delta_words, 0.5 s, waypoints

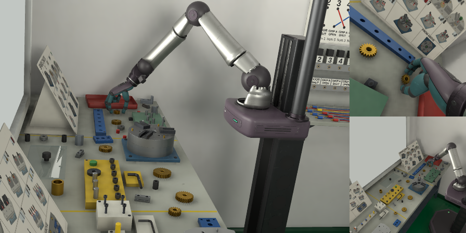R -189 615 1971, 0 100 0, -98 0 -21, 39, tips 15 20 125, 23 74 125, 7 74 125, -10 41 66, -21 39 59. Base. Camera 631, 3 30 95, 99 -11 0

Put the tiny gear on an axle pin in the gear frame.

R right 0 close 17t500509500i500491500m500490500r500500500l499500500
